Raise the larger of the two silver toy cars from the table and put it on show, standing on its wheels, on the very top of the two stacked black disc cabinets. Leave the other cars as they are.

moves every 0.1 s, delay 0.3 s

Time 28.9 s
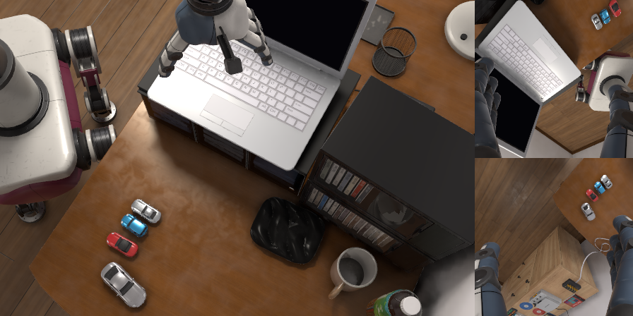C571 R389671302500600503597499525126t500425645i523574647m500574647r477574647e322620340 L495684354498600497402497478126t500576645i523426647m500426647r477426647e421613379

hold
L500501500
L499506500503502500500
L498514501507505501500e505503495
L497524501512508502500e509504493
L496532502516511503500e512506489
L495538503519515503500e514508486
L495543503522520503500e516511484
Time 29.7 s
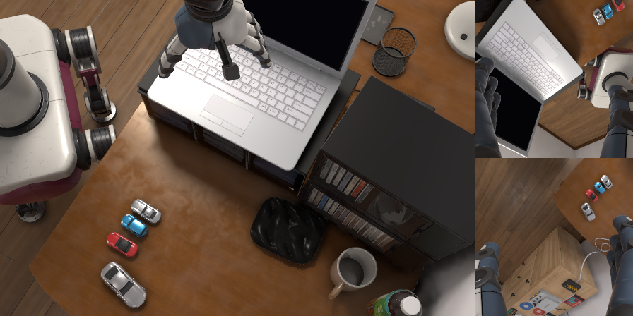C571 R389671302500600503597499525126t500425645i523574647m500574647r477574647e322620340 L495686354497600502402498481126t500576645i523426647m500426647r477426647e422614378

L495546502524524503500e518514481
L495548500524529503500e519516480
L496549495523534503500e520517480
L495550490521537504500e522520479
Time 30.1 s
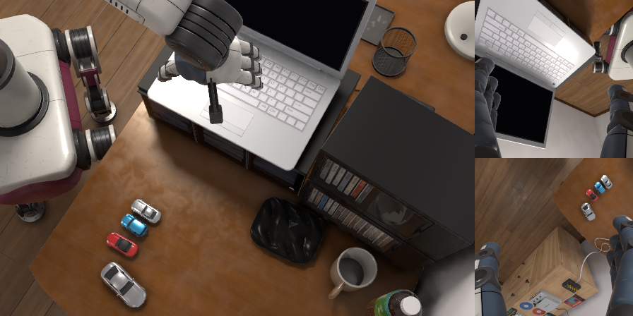C571 R389671302501600502597499525126t500425645i523574647m500574647r477574647e322620340 L493702357497595530400496502126t500576645i523426647m500426647r477426647e428618372

L494551482518541505500e523522480
L491553473514544506500e523524481
L484554465510546507500e523525483
L476553458505546509500e521526484
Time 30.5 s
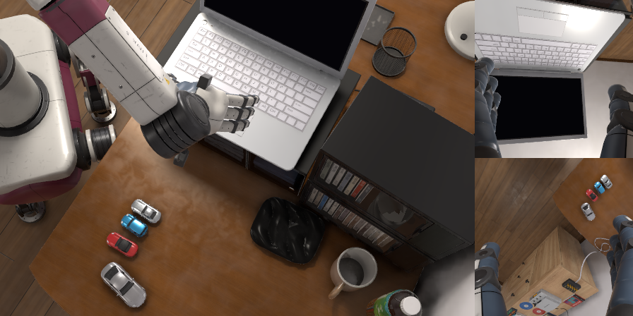C571 R389671302501600502597499525126t500425645i523574647m500574647r477574647e322620340 L492721356514580558413483545126t500576645i523426647m500426647r477426647e437625363

L467551452500546510500e520525487
L457547448496544512500e520525489
L449541447493541513500e520525491
L444533449490538513500e518523493
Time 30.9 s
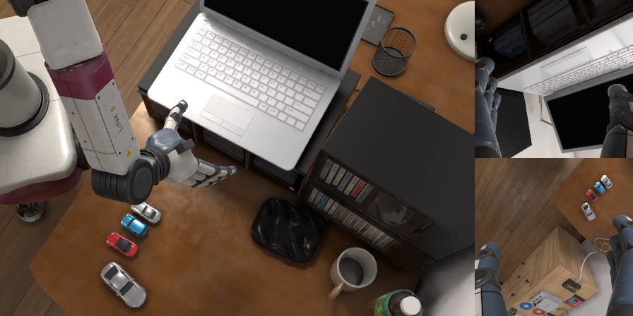C571 R389671302500600503597499525126t500425645i523574647m500574647r477574647e322620340 L488744340544574551461464585126t500576645i523426647m500426647r477426647e447636355

L441524453489535513500e518521496
L441514458488530513500e516518498
L446507464487526512500e513517498
L453501470488521510500e511513500
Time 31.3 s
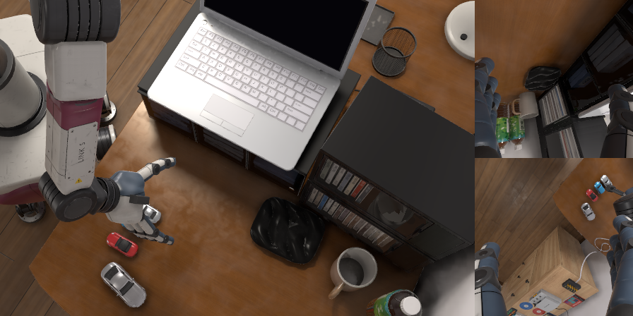C571 R389671302501600502597499525126t500425645i523574647m500574647r477574647e322620340 L467763316551585514523470593126t500576645i523426647m500426647r477426647e454647351

L461498477490516508500e510512500
L471497484492512506500e509510501
L482497490495507504500e508506502
L493498496497503502500e504501502
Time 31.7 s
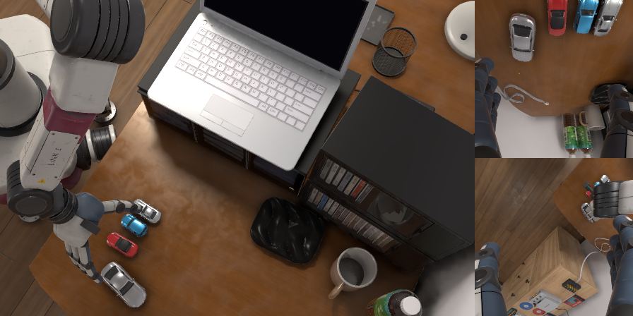C571 R389671302500600503597499525126t500425645i523574647m500574647r477574647e322620340 L443767298536592482561492579126t500576645i523426647m500426647r477426647e459655349

L499500499499501501500
hold
hold
hold
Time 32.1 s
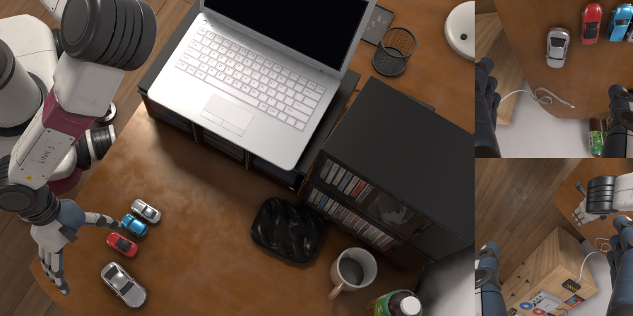C571 R389671302500600503597499525126t500425645i523574647m500574647r477574647e322620340 L434766292528592471570502572126t500576645i523426647m500426647r477426647e462658349

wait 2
Lr500494498
Lr500485492
Lr500484492
Lr500478485
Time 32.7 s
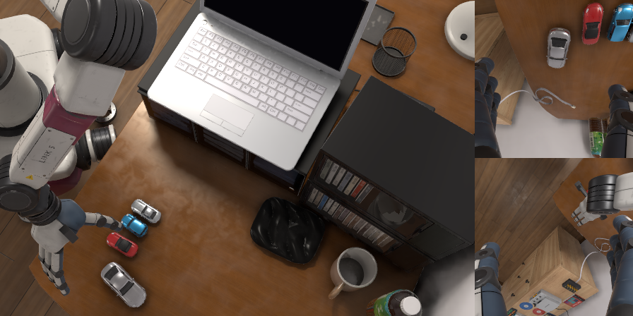C571 R389671302500600503597499525126t500425645i523574647m500574647r477574647e322620340 L434766292527592471570502572126t500576645i523426647m500426647r477426647e462657349

Lr500484489
Lr500489491
hold
Lr500499499
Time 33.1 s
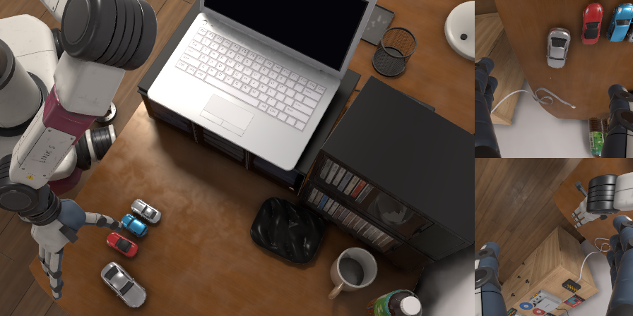C571 R389671302500600503597499525126t500425645i523574647m500574647r477574647e322620340 L434766292527592471570502572126t500576645i523426647m500426647r477408638e462657349

Lt500495500i500505500m500505500
L500502499t500488500i500512500m500512500
L501504499t500488500i500512500m500512500
L503506498t500490499i500511499m500511499
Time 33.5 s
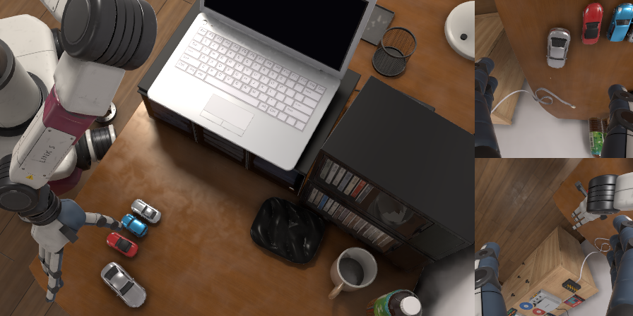C571 R389671302500600503597499525126t500425645i523574647m500574647r477574647e322620340 L434766292527592471570502572126t500576645i523426647m500426647r477401632e462657349

L504509497t500493500i500511500m500511500
L504512497t500494500i500511500m500511500
L504515497t500494500i500512500m500512500
L505516496t500493500i500505500m500505500
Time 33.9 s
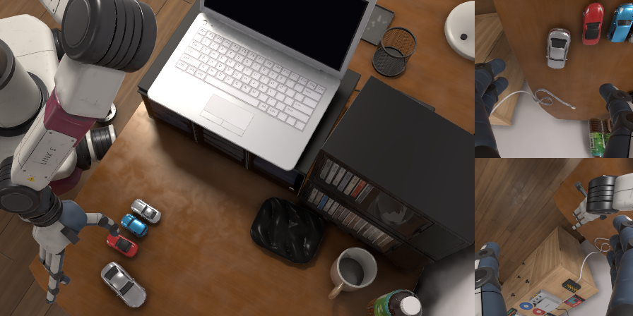C571 R389671302500600503597499525126t500425645i523574647m500574647r477574647e322620340 L434767292527592471570502572106t500563645i523440647m500440647r477399631e462658349

L506517495t500492499i500505500m500505500
L506518495t500491499
L506518495t500501500i500502500m500501500e502516495
L505517495t500494501i500508500m500508500r500501500
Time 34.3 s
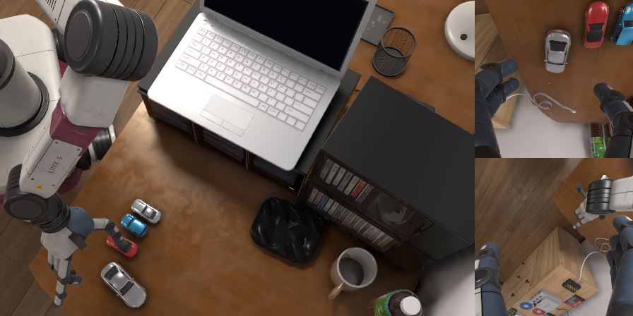C571 R389671302500600503597499525126t500425645i523574647m500574647r477574647e322620340 L436773290527592471570502572087t500557646i523452647m500452647r477399631e462662347

L505516495t500498500i500501500m500501500r500498498
L506516495t500495500r500498498
L505514496t500490499i500505499m500505499r500498498
L504512497t500498500i500498500m500499500r500496496
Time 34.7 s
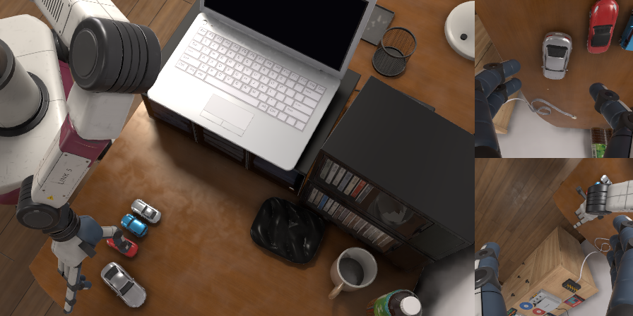C571 R389671302500600503597499525126t500425645i523574647m500574647r477574647e322620340 L439781288527592471570502572079t500552645i523455647m500455647r477400631e462668344

L503510497i500498500m500498500
L502507498t500502500r500496496
L501504499
L501502499
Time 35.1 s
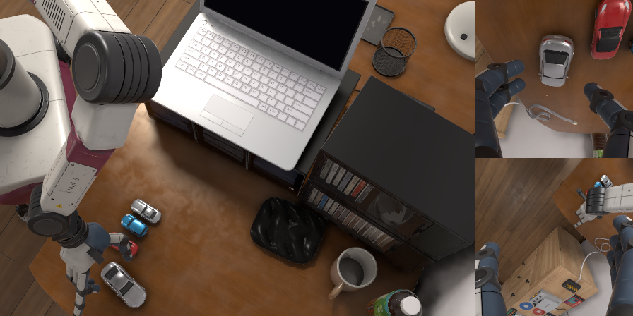C571 R389671302500600503597499525126t500425645i523574647m500574647r477574647e322620340 L441787286527592471570502572068t500544645i523459646m500459646r477402633e462673343

hold
hold
L500501500r500496496
L501504499
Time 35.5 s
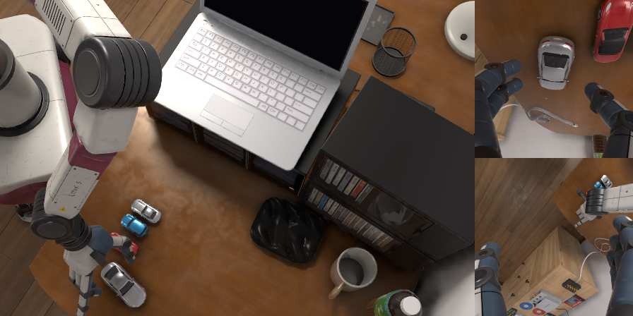C571 R389671302500600503597499525126t500425645i523574647m500574647r477574647e322620340 L442789285527592471570502572073t500546645i523455647m500455647r477402633e462675342

L502509498
L503513496
L503515495r500496496
L504514495r500494494
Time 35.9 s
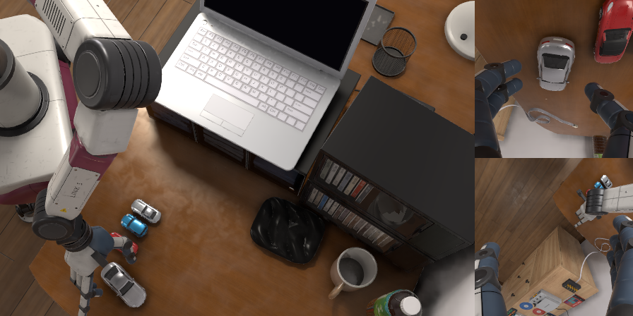C571 R389671302500600503597499525126t500425645i523574647m500574647r477574647e322620340 L442791285527592471570502572073t500546645i523455647m500455647r477402633e462675342

L503512497
L502508497
L501506498r500496496e502507500
L501503498
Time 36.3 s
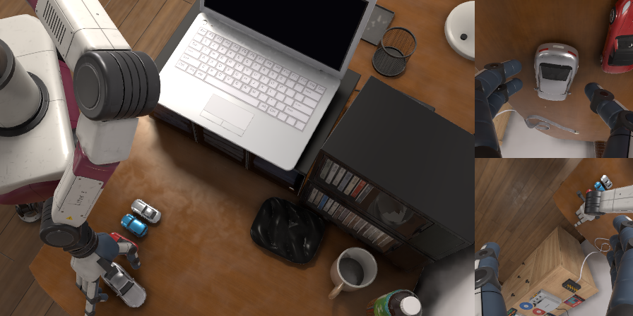C571 R389671302500600503597499525126t500425645i523574647m500574647r477574647e322620340 L443797283527592471570502572073t500546645i523455647m500455647r477402633e460680340

hold
hold
hold
Lt500495500i500505500m500505500r500496496
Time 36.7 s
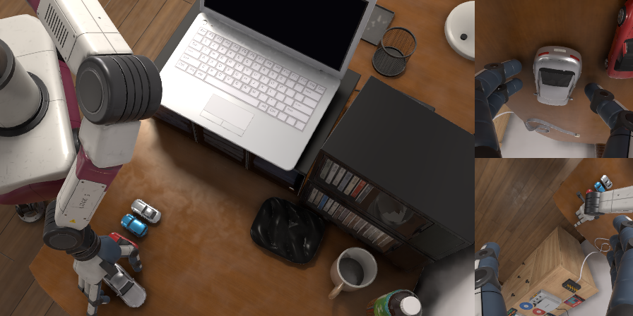C571 R389671302500600503597499525126t500425645i523574647m500574647r477574647e322620340 L444799282527592470570503572073t500546645i523456646m500455647r477401633e461683340

hold
Lm500505500
Lt500496500i500505500m500505500
Lt500495500i500505500m500505500
Li500505500m500505500
Lt500495500i500505500m500505500
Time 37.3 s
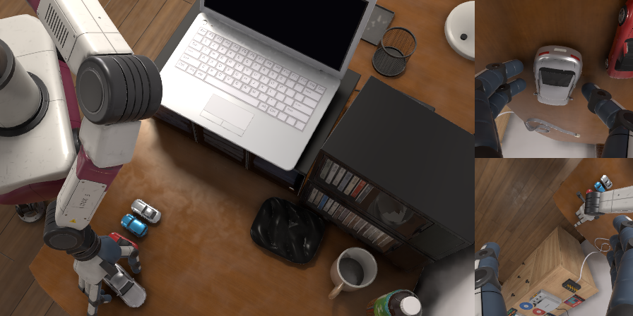C571 R389671302500600503597499525126t500425645i523574647m500574647r477574647e322620340 L444799282527592470570503572064t500542645i523458646m500460647r477402633e461683340

Lt500495500i500505500m500505500
Lt500495500i500505500m500505500
Lt500495500i500500501m500505500
Lt500495500m500505500
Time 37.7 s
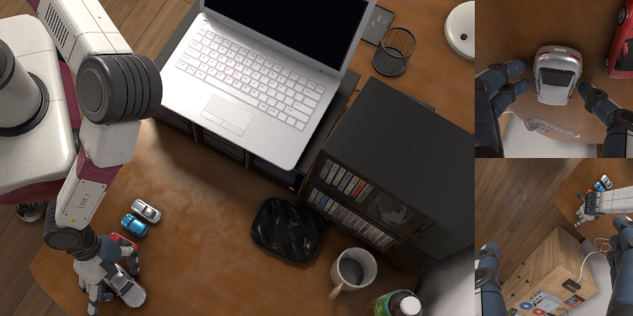C571 R389671302500600503597499525126t500425645i523574647m500574647r477574647e322620340 L444799282527592470570503572054t500537645i523460646m500466647r477402633e461683340

Lt500495500m500505500
Lt500494500m500505500
Lt500499500i500501500m500501500
Lt500493498i500506499m500505498r500497497
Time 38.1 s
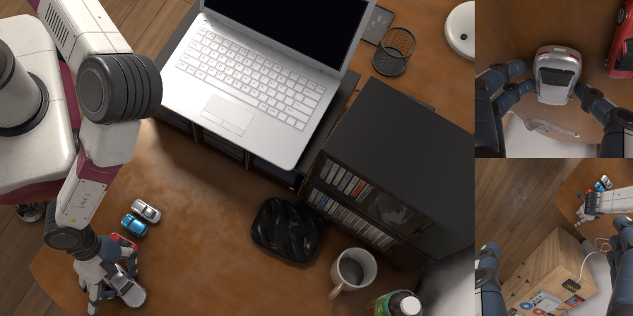C571 R389671302500600503597499525126t500425645i523574647m500574647r477574647e322620340 L444798282527592470570503572043t500532645i523460647m500471647r477402633e461683340

Lt500487496i500511498m500510497r500500499
Lt500483495i500514498m500513496r500503503
Li500510499m500514496r500504503
Lt500484495m500519495r500504503
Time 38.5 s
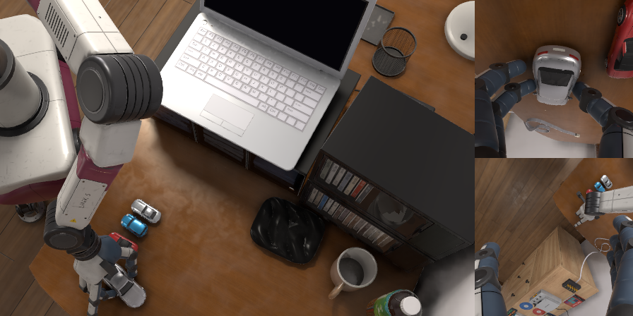C571 R389671302500600503597499525126t500425645i523574647m500574647r477574647e322620340 L444798282527592470570503572040t500530645i523462646m500472647r477402634e461682340

Lt500484495m500520495r500504503
Lr500505503
Lr500503502
hold
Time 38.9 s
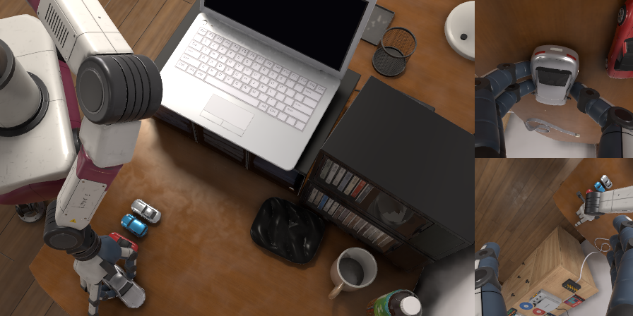C571 R389671302500600503597499525126t500425645i523574647m500574647r477574647e322620340 L444799282527592470570503572038t500527644i523469645m500471646r477407637e461683340

L500499500r500503502
L500496500
L500492500
L500488500
L501485500
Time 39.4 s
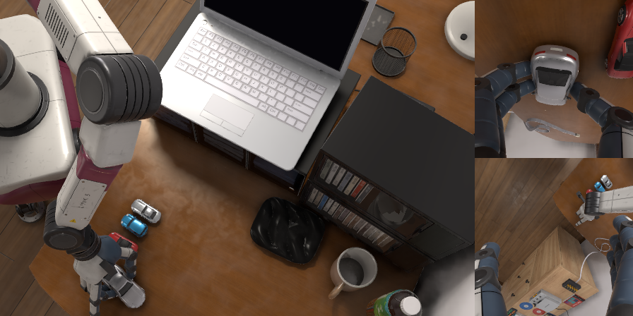C571 R389671302500600503597499525126t500425645i523574647m500574647r477574647e322620340 L444798282527592470570503572038t500527644i523470645m500471646r477411640e461682340

L501484500
L500484500
L499485500
L499488500
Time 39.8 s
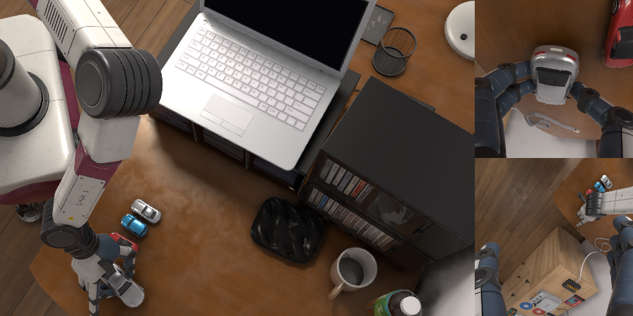C571 R389671302500600503597499525126t500425645i523574647m500574647r477574647e322620340 L444794283527592470570502572038t500527644i523470646m500472647r477414642e461679341

L500494500
hold
hold
hold
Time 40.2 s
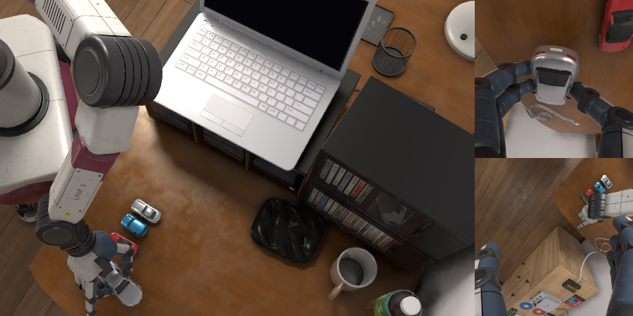C571 R389671302500600503597499525126t500425645i523574647m500574647r477574647e322620340 L444788283527592470570502571038t500527644i523470646m500472647r477414642e462674342

L500495500
L501489500
L503483501e506489508
L505478502
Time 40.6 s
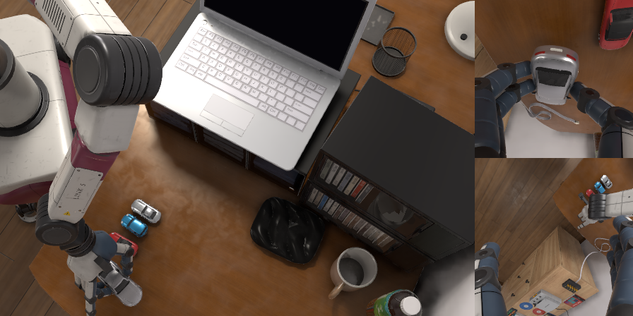C571 R389671302500600503597499525126t500425645i523574647m500574647r477574647e322620340 L444787283527592471570502572038t500527644i523470646m500472647r477414642e462673342

L506472503500499500500
L507467504
L509464505500499500500
L511462506e511477522
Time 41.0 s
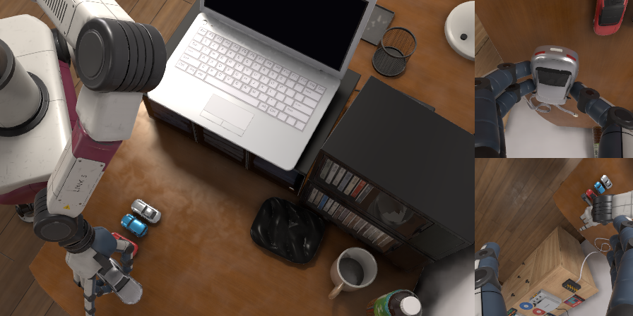C571 R389671302500600503597499525126t500425645i523574647m500574647r477574647e322620340 L446779283527592470570503572038t500527644i523470646m500472647r477414642e464669345

L513461506501499500500e511479525
L514461507501499500500e511478526
L515462508e511480527
L517463510500499500500e512484528
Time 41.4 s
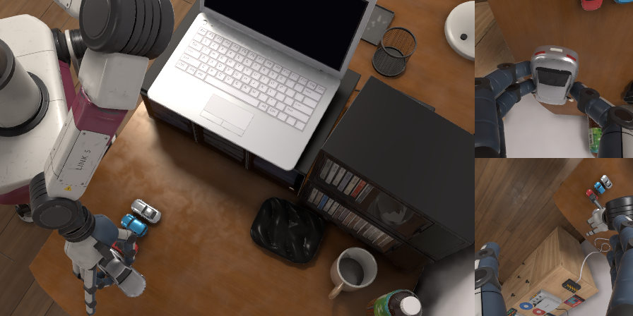C571 R389671302500600503597499525126t500425645i523574647m500574647r477574647e322620340 L450764285527592470569503572038t500527644i523470646m500472647r477414642e467658353

L519464510500498500500
L520465509
L520466509
L520467510500499499500e510492528
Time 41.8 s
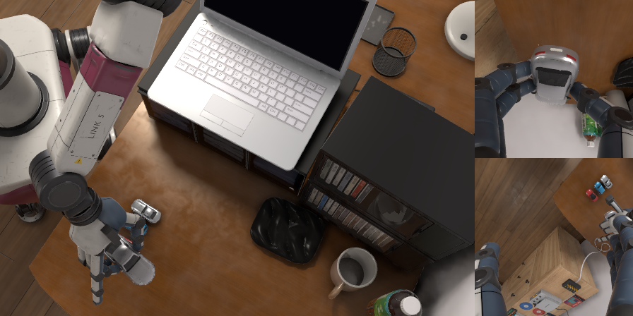C571 R389671302501600503597499525126t500425645i523574647m500574647r477574647e322620340 L457747289527592471568503573038t500527644i523470646m500472647r477414642e472650365

L521468512e511495529
L523468513500499500500e511497529
L525469514501498500500e510498529
L526470514
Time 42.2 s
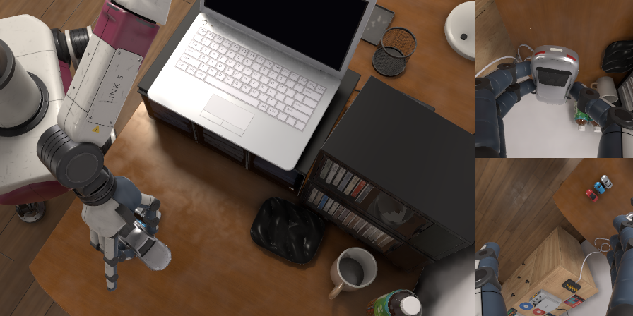C571 R389671302500600503597499525126t500425645i523574647m500574647r477574647e322620340 L465733294528591471567503574038t500527644i523470646m500472647r477414642e477645378

L527472514i500503501m500521494
L528473514500499499500e513509527
L529474515e518520525
L530475515500499500500e519526522
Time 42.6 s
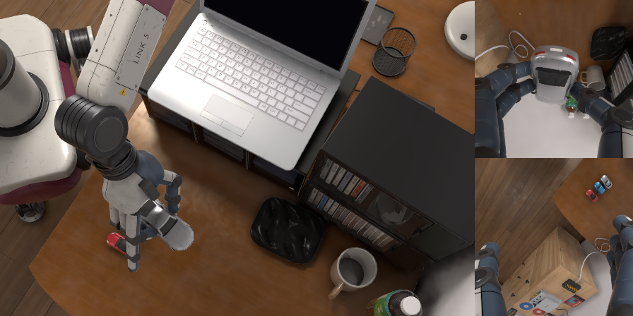C571 R389671302501600503597499525126t500425645i523574647m500574647r477574647e322620340 L476720300528592472566503575038t500527644i523470646m500472647r477414642e482645391

L531478515500498500500e517527520
L532480516e515528516
L534482516e512525514
L535483515501499499500e510524510
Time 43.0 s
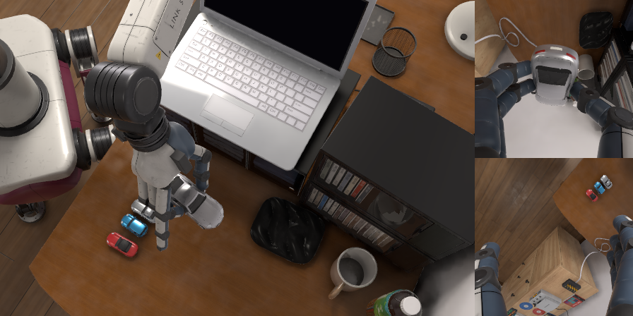C571 R389671302501600503597499525126t500425645i523574647m500574647r477574647e322620340 L488709306528592472565503576038t500527644i523469647m500472647r477414642e489652402

L535485514e508521508
L536488513500498500500e507520507
L537489514e505516508
L537491516500498499500e503511509
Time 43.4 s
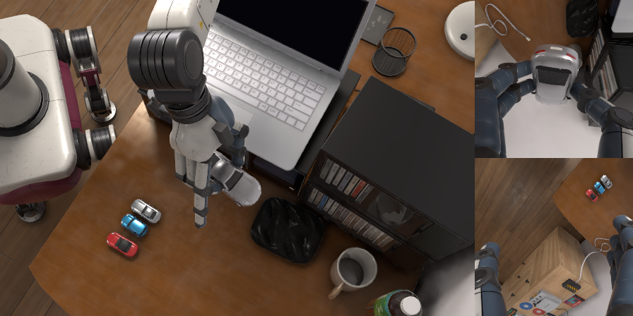C571 R389671302501600503597499525126t500425645i523574647m500574647r477574647e322620340 L503701313529592473564503577038t500527644i523470647m500472647r477414642e494663409

L538494515e502508508
L540496514e502508506
L540497514500499499500
L539499514
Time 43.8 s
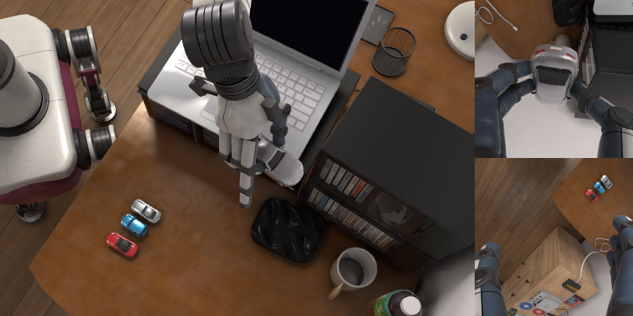C571 R389671302500600503597499525126t500425645i523574647m500574647r477574647e322620340 L519697320529592473563503578038t500527644i523470647m500472647r477414642e497671413

L539500513500499499500
L540501513
L540504512500498500500
L539507510
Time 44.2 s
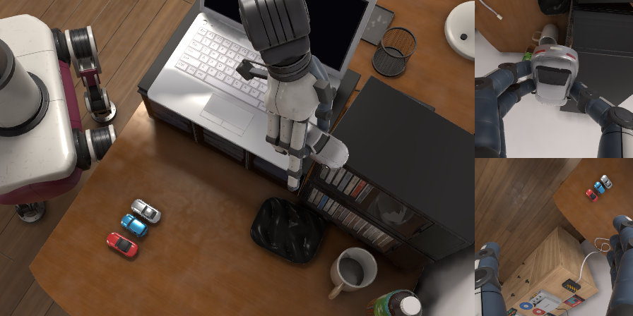C571 R389671302501600503597499525126t500425645i523574647m500574647r477574647e322620340 L536696326530592473562503578038t500527644i523470647m500472647r477414642e497673415

L535506507500499499500
L531505505
L528504504500499499500
L525505504
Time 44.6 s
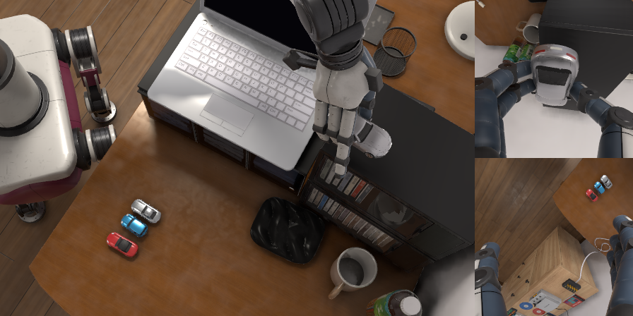C571 R389671302501600503597499525126t500425645i523574647m500574647r477574647e322620340 L553698331529592474561503579038t500527644i523470647m500472647r477414642e497673414

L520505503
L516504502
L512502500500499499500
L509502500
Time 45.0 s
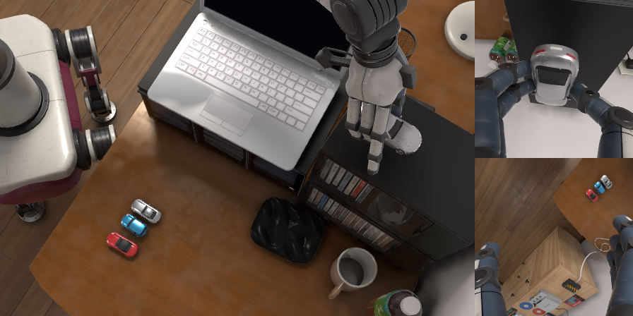C571 R389671302500600502597499525126t500425645i523574647m500574647r477574647e322620340 L565701333530592474560503580038t500527644i523470647m500472647r477414642e497671410

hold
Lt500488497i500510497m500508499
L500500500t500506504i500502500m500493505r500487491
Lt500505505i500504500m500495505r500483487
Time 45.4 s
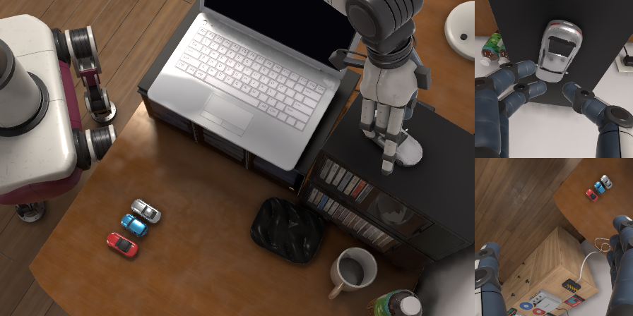C571 R389671302500600503597499525126t500425645i523574647m500574647r477574647e322620340 L569702333531592474560502580011t500517641i523471647m500488642r477414642e496670406

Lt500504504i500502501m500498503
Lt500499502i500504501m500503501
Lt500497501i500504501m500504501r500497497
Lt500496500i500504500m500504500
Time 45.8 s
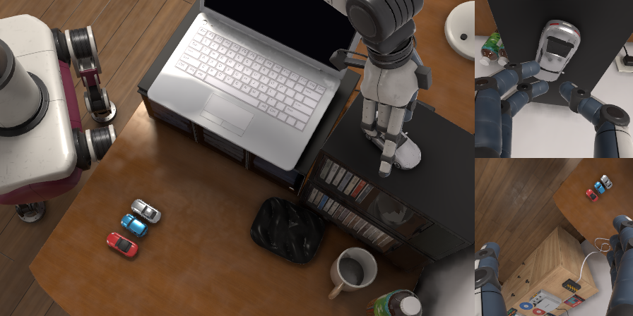C571 R389671302500600503597499525126t500425645i523574647m500574647r477574647e322620340 L569702333531592474560502580013t500517644i523476646m500486646r477402633e496670406

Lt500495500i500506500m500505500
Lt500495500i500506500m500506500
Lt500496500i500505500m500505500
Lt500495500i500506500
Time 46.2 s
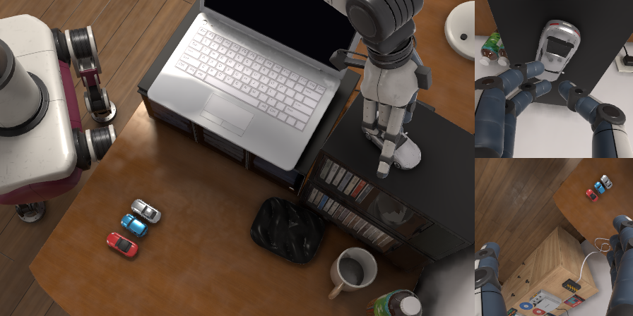C571 R389671302500600503597499525126t500425645i523574647m500574647r477574647e322620340 L569702333531592474560502580006t500514645i523481647m500490647r477400631e496670406

Lt500500501i500504500m500497500r500496496
L500499500t500511500i500494500m500486500
L499497501t500519500i500484500m500478500
L498495501t500526500i500476500m500474500
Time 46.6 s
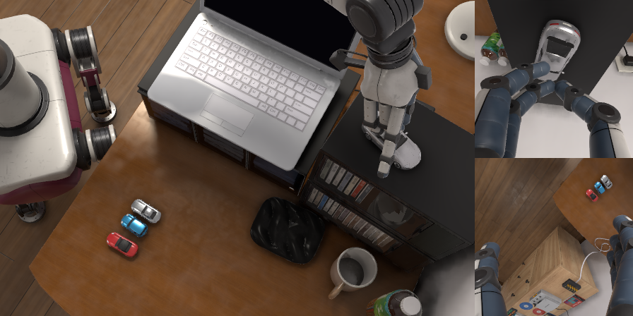C571 R389671302500600503597499525126t500425645i523574647m500574647r477574647e322620340 L569702333531592474560502580000t500510645i523487647m500494647r477400632e496670406

L497493502t500529500i500473500m500473500
L494491503t500531499i500472499m500472499
L492490503t500529499i500472499m500471499
L490488503t500530499i500474499m500473499
